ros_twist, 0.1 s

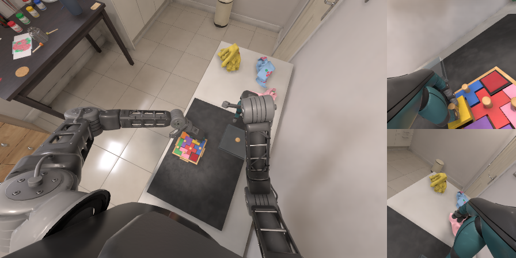R 527 -55 311, 0 0 -100, 100 0 0, 96, tips 15 -12 123, 21 106 124, 4 106 125, -13 107 122. L 381 78 62, 0 -4 -100, -5 100 -4, 6, tips 16 -37 125, 23 -59 125, 6 -58 125, -10 -43 57. Camera 207 21 824, 28 13 -95, 41 -91 0

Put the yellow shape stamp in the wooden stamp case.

right_twist: {linear: {x: 0.000, y: 0.000, z: 0.000}, angular: {x: 0.00, y: 0.00, z: 0.00}}
right_gripper: {position: 0.096}
right_thumb: {thumb_x: 0.000, thumb_y: 0.000, thumb_z: 0.000}
right_index: {index_x: 0.000, index_y: 0.000, index_z: 0.000}
right_middle: {middle_x: 0.000, middle_y: 0.000, middle_z: 0.000}
right_ring: {ring_x: 0.000, ring_y: 0.000, ring_z: 0.000}
left_twist: {linear: {x: -0.003, y: 0.001, z: -0.010}, angular: {x: 0.00, y: -0.01, z: 0.04}}
left_gripper: {position: 0.000}
left_thumb: {thumb_x: 0.000, thumb_y: 0.000, thumb_z: 0.000}
left_index: {index_x: 0.000, index_y: 0.000, index_z: 0.000}
left_middle: {middle_x: 0.000, middle_y: 0.000, middle_z: 0.000}
left_ring: {ring_x: 0.000, ring_y: 0.000, ring_z: 0.000}
